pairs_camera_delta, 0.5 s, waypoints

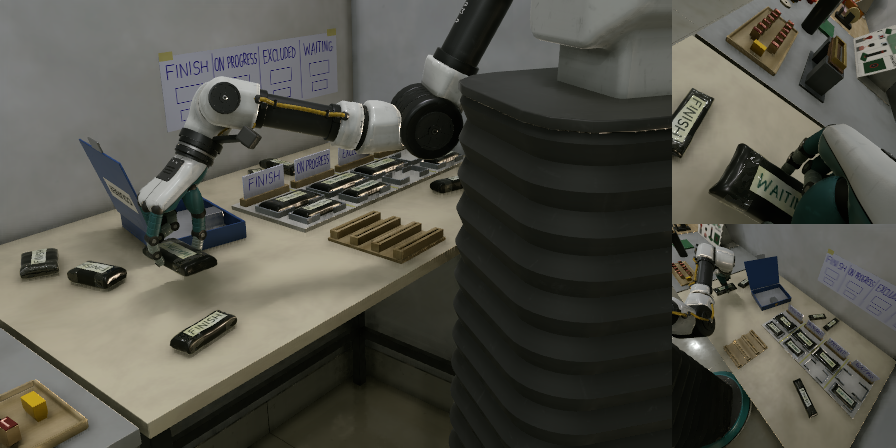R -235 40 1011, 4 93 37, -71 28 -64, 31, tips 15 15 124, 15 78 125, 6 45 63, -10 43 56, -22 42 51. Base. Camera 476, -3 -93 -37

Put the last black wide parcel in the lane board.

position x=+1 y=-1 z=+1 rotation rx=-0.2 ry=+0.0 rz=+0.1 grip=-15 thumb thumb_x=+1 thumb_y=+23 thumb_z=-4 index index_x=+2 index_y=-22 index_z=-4 middle middle_x=+0 middle_y=+0 middle_z=+0 ring ring_x=+0 ring_y=+0 ring_z=+0 little little_x=+0 little_y=+0 little_z=+0 | base forward=-45 left=-28 turn_left=-14.5
